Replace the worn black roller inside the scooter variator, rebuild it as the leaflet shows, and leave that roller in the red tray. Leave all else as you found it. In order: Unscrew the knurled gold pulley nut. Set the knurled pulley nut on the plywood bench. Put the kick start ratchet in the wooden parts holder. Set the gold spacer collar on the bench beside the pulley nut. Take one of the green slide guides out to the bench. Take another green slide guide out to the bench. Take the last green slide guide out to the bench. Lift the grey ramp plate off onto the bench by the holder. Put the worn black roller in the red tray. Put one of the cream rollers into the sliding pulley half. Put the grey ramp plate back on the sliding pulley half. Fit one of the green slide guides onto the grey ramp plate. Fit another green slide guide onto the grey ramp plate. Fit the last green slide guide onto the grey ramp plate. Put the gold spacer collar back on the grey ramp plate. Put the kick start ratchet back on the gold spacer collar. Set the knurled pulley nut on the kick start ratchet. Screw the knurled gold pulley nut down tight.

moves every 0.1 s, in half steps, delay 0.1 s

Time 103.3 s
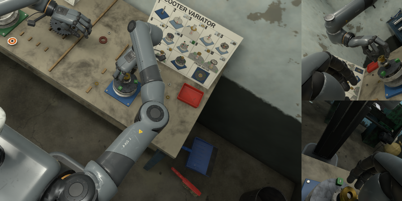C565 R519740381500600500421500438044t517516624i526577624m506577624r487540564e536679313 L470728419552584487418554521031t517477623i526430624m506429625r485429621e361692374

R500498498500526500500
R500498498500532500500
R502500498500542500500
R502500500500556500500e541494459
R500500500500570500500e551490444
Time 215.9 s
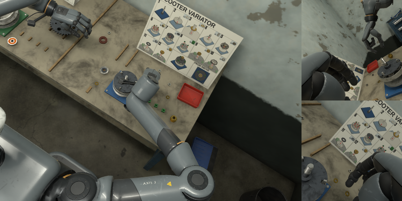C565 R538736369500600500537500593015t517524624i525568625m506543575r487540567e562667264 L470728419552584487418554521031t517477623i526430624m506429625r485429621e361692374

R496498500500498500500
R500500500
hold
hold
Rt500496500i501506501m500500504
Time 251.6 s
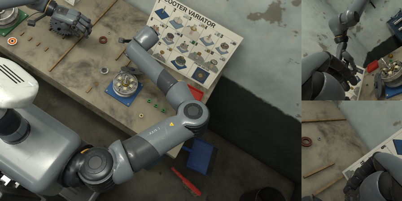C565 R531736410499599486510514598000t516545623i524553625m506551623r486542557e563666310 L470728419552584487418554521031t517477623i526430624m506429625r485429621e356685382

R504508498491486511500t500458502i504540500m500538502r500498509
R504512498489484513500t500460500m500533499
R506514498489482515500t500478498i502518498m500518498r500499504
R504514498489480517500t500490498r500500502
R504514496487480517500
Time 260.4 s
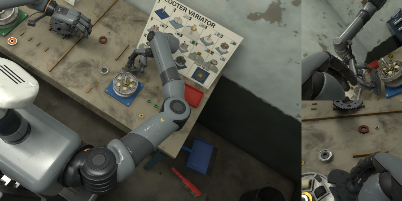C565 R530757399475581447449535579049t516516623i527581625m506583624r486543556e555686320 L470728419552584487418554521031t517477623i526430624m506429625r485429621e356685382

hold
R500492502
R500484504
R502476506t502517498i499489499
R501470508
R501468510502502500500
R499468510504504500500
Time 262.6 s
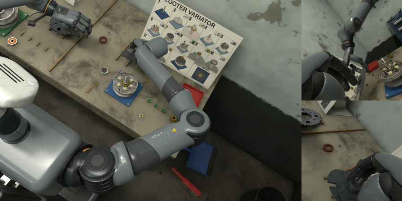C565 R527744408480597489490510599049t516516623i527581625m506583624r486543556e566673306 L470728419552584487418554521031t517477623i526430624m506429625r485429621e356685382

R492494505515516493500
R492494505515516491500e505508492
R492494505515516491500e502510496
R492492505515516493500e502520494
R491492507515516493500e500526498
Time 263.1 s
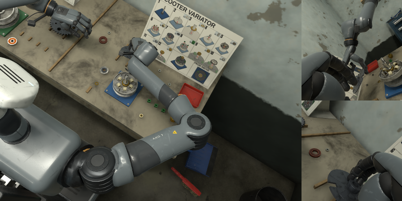C565 R525743410487599503506497600049t516516623i527581625m506583624r486543556e567675304 L470728419552584487418554521031t517477623i526430624m506429625r485429621e356685382

R491496507515516491500t503516498e498528502
R493494507515516491500
R492494505515516493500
R490494505515516493500
R491498507515516491500
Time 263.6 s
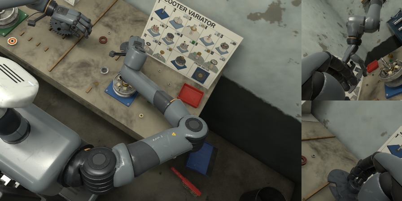C565 R523741412496598518520483596049t518516623i527581625m506582624r486543556e567682303 L470728419552584487418554521031t517477623i526430624m506429625r485429621e356685382

R491502509515516491500
R489510511510518495500
R487518515506520496500
R485524517506522496500t500516498
R484528519506522496500
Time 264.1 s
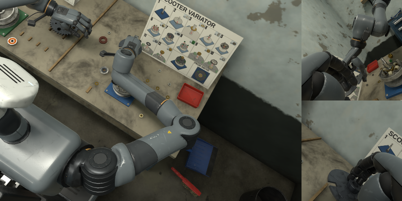C565 R520744415505596528535472589049t518516623i527581625m506582624r486543556e563690308 L470728419552584487418554521031t517477623i526430624m506429625r485429621e356685382

R487530517506522498500e469528536
R489530513504522498500e469524532
R491532509504514498500e474524522
R493538507502506498500e481522513
R498542504e485522507
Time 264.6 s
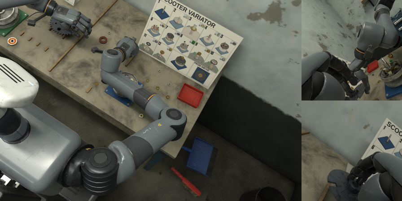C565 R517752420512594531550467580049t517516623i527581625m506582624r486543556e555698316 L470728419552584487418554521031t517477623i526430624m506429625r485429621e356685382

R500540500e488520503
R500536500e490518501
R500530500e492514501
R500524498
R498516498
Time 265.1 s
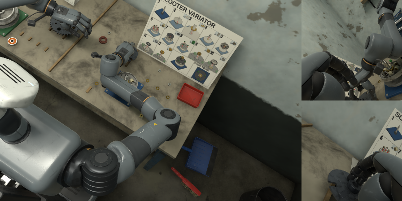C565 R517763421513594531551467580049t517517623i527581625m506582624r486543556e552703317 L470728419552584487418554521031t517477623i526430624m506429625r485429621e356685382

hold
R500500500
hold
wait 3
R500500498
hold
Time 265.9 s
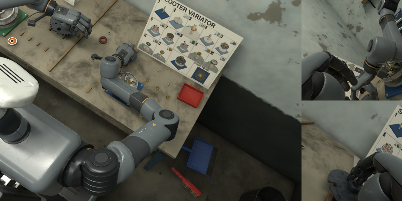C565 R517765421513594531551467580049t517517623i527581625m506582624r486543556e551704317 L470728419552584487418554521031t517477623i526430624m506429625r485429621e356685382

R500502500t500516498i500489498m500488498
R498502500
hold
R500500498
R500500498
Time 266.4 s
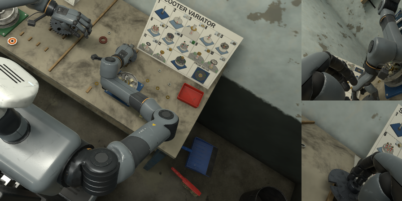C565 R517766421513594531551467580049t516517623i527581624m506583625r486543556e551705317 L470728419552584487418554521031t517477623i526430624m506429625r485429621e356685382

R500502498
hold
R500500500
R500500500
hold
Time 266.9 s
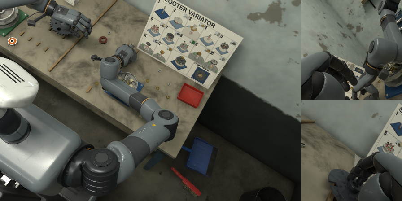C565 R517767421513594531551467580049t516517623i527581624m506583625r486543556e551705317 L470728419552584487418554521031t517477623i526430624m506429625r485429621e356685382

R498500498
R500502498
hold
R500500500
R500500500
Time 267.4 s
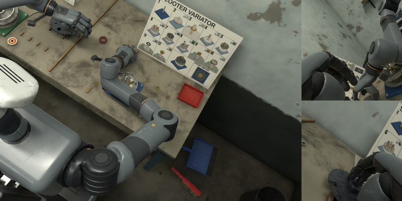C565 R517768420513594531551467580049t516517623i527581624m506583625r486543556e551705317 L470728419552584487418554521031t517477623i526430624m506429625r485429621e356685382

R500502500
hold
R500498500
hold
hold
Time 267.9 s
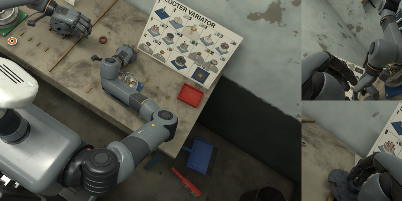C565 R517768421513594531551467580048t516517623i527581624m506583625r486543556e551705317 L470728419552584487418554521031t517477623i526430624m506429625r485429621e356685382

hold
hold
hold
Rt498489500i500499500m500499500
Rt498491502i500500501
Rt499493502i500499500
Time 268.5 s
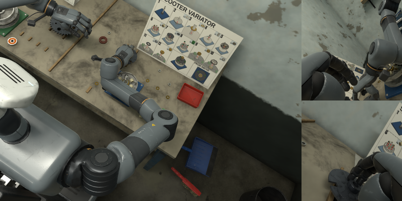C565 R517768421513594531551467580050t516516623i527581624m506583625r486543556e551705317 L470728419552584487418554521031t517477623i526430624m506429625r485429621e356685382

Rt499496502
Rt499494501m500499500
Rt498490500i500499500
Rt498484498
Rt497478496
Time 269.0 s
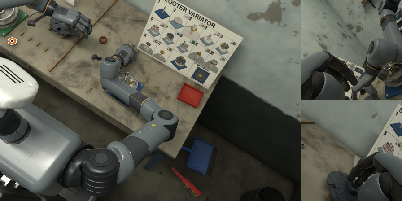C565 R517767421513594531551467580057t514509625i527582624m506584625r486543556e551705317 L470728419552584487418554521031t517477623i526430624m506429625r485429621e356685382

R500510496t498481496
Rt497478494
Rt497479492
Rt498483494
R500510496t499487494
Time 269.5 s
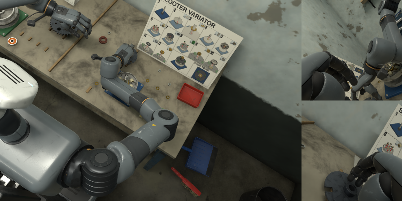C565 R517766421513594531551467580076t511489622i527581625m506583625r486543556e551705317 L470728419552584487418554521031t517477623i526430624m506429625r485429621e356685382

R500502496t500497499
R500488496t501508503
R500470498t502516506
R500456498
R501446492498494500500
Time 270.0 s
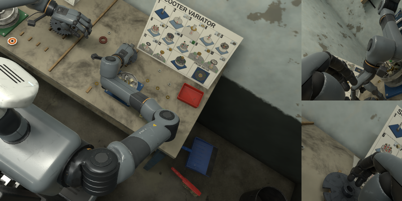C565 R517764420513594531551467580079t511486621i527581625m506583625r486543556e552704316 L470728419552584487418554521031t517477623i526430624m506429625r485429621e356685382

R503442486494486500500e531456488
R508442481490480499500
R508444479486476501500
R508444477486474501500
R506446474486472501500
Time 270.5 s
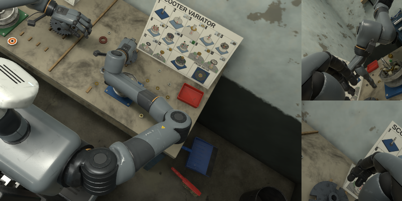C565 R518749416509596526539473588071t512494623i527581625m506583625r486543556e560693312 L470728419552584487418554521031t517477623i526430624m506429625r485429621e356685382

R506458472486472501500
R506468472488472501500e522450472
R506474472488474501500
R504476474488474501500
R504478474488472501500
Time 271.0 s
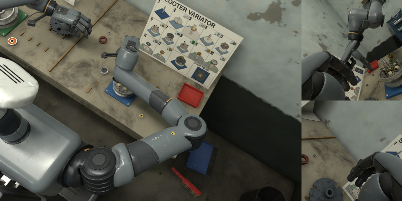C565 R519738409504599516515484598071t512494623i527581625m506583625r486543556e567680304 L470728419552584487418554521031t517477623i526430624m506429625r485429621e356685382

R504478472488472501500
R504478472488472501500
R504480472490474501500
R504482476490476501500
R504484478490478499500
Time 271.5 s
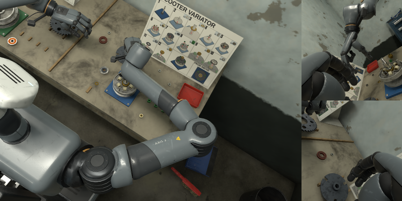C565 R520732401500600506489494599071t512494623i527581625m506583625r486543556e569670297 L470728419552584487418554521031t517477623i526430624m506429625r485429621e356685382

R503488484492484499500
R501492488494490500500
hold
R500498498500498500500
hold
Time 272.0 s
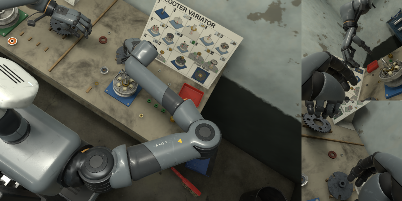C565 R521729397500600500476500597071t512494623i527581625m506583625r486543556e570665295 L470728419552584487418554521031t517477623i526430624m506429625r485429621e356685382

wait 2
Rt500499500i500504501m500495498
Rt502497500i501510502m500482489r500499502
Rt504495499i502519500m500468473r500499505
Rt505494499i502518499m500468461r500497507
Ri501511498m500480463r500499505
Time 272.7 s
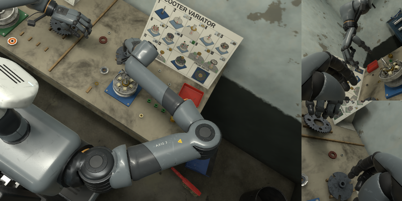C565 R521729397500600501476500597069t514492623i528592626m506563613r487542558e570665295 L470728419552584487418554521031t517477623i526430624m506429625r485429621e356685382

Rt501497499i500506498m500493477r500499506
hold
Rm500500497
Rt500507502i500501500
R500500500500496500500t500514502i500495500m500500499
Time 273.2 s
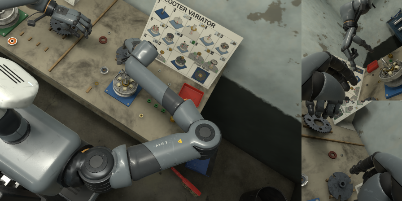C565 R521729397500600501476500597069t517487622i529601625m506544576r487540566e570665295 L470728419552584487418554521031t517477623i526430624m506429625r485429621e356685382

R500502498500492500500t500517502i499490500e498490500
R500502496500486500500t500513500i499489499
R500502494500480500500t500510500i499490500
R500504494500476500500t500511500i499489500
R500504494500472500500t500514500i499487500
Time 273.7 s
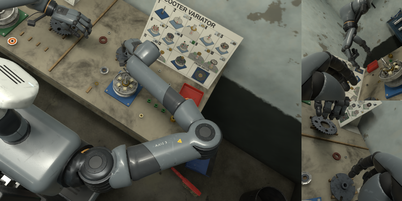C565 R521730396500600500466500594044t517506624i527589625m506544575r487540566e570663295 L470728419552584487418554521031t517477623i526430624m506429625r485429621e356685382

R499504492500470500500i499489500
R499504492500468502500t500508500i499488500
R499506492498468500500t500506500i499490500
R499506492498470500500t500506500i500494500
R499506492500470500500t500502500i500496500
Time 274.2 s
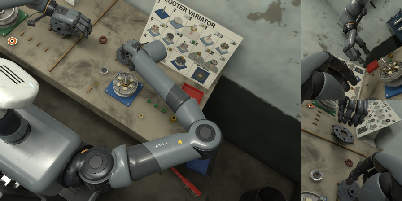C565 R521732394500600500441500581020t517521624i526571625m506544575r487540566e569664295 L470728419552584487418554521031t517477623i526430624m506429625r485429621e356685382

R499504492500468500500
R499504492500468500500t500506498i499492498m500500499r500500499
R500504494500470500500t500502500i500500499m500499500r500500501e497510514
R498506494498470500500i500501500m500500501e497508512
R499506492498470500500m500500501r500500501e497512514
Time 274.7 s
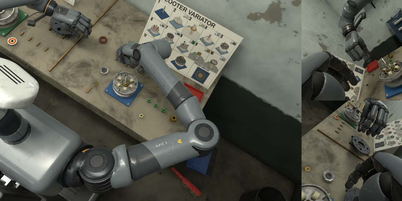C565 R521733392500600500420499561010t517527623i525563624m506544575r487540566e569667297 L470728419552584487418554521031t517477623i526430624m506429625r485429621e356685382

R499506492500468500500e495514516
R501506492500470500500
R500504494500472500500
R498502494500476500500
R498506494498482500500
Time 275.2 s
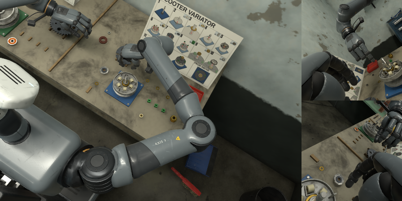C565 R520734391500600500407500536013t517525624i525567625m506544575r487540567e568671301 L470728419552584487418554521031t517477623i526430624m506429625r485429621e356685382

R500502498498486500500
R500502498500492500500
hold
hold
Rt500503500i500499500
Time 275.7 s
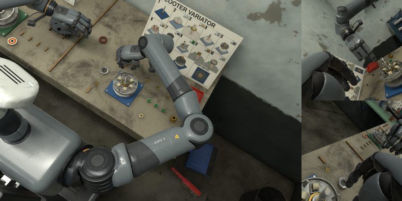C565 R520735390500600500403500525013t517525624i525567625m506544575r487540567e567673303 L470728419552584487418554521031t517477623i526430624m506429625r485429621e356686382

R500502500502498500500t500506499i500497499m500500499r500500499
R500506500506496500500t500502500i500499500
R500510498508496501500t500506499i499496499
R500512496510496501500t501511497i499490497m500500497r500500498
R500512494510496501500t500499500i500500501m500500501r500500501
R500510496510496501500m500500501r500500501
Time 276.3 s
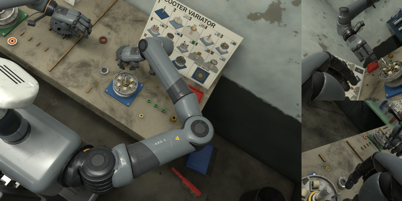C565 R520737390499600505403498522003t517533623i525561624m506544574r487540566e568674301 L470728419552584487418554521031t517477623i526430624m506429625r485429621e356686382

R498512498510496501500
R498512498510496501500i500502500
R500510496510494501500
R500510496510494501500
R500512496508496501500
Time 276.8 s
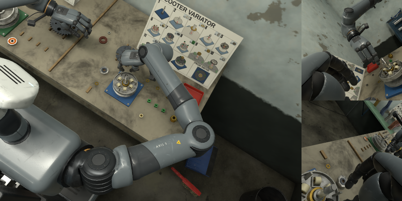C565 R520740389498599515402495518009t517529624i525564625m506544575r487540567e569676298 L470728419552584487418554521031t517477623i526430624m506429625r485429621e356686382

R500512498506498500500
R500512500
R500512500502500500500
R500512500
R500512498502498500500e500498500
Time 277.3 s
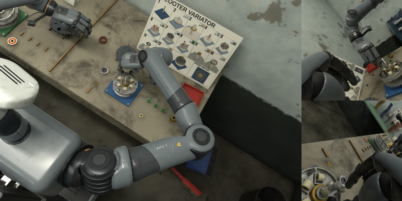C565 R520743389497598519401494516009t517529624i525565625m506544575r487540567e570678296 L470728419552584487418554521031t517477623i526430624m506429625r485429621e356686382

R500512498
R502510500
R500512500
R500512500
R500512500
